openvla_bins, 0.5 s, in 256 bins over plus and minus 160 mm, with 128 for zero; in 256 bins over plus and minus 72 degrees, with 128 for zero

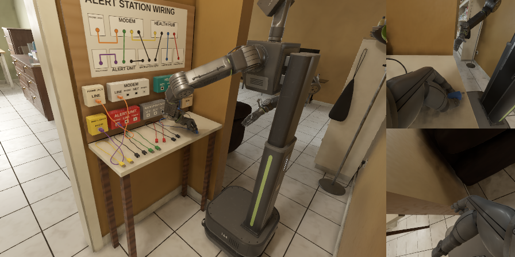R 393 -53 1462, -63 57 -52, -42 31 85, 81, tips 13 -10 103, 18 89 104, 3 89 105, -11 90 102, -24 88 86. L 16 15 1226, 54 84 3, -50 35 -80, 4, tips 13 -26 105, 13 -49 106, 5 -37 62, -8 -34 56, -18 -33 50. Base. Camera 1386, 7 -90 -44

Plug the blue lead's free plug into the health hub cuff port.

128 128 128 128 128 128 255 128 128 128 128 128 128 128 128 128 128 128 128 128 128 128 129 109 119 128 128 128 1 130 117 124 130 137 124 128 128 124 128 128 124 129 127 125 128 128 128
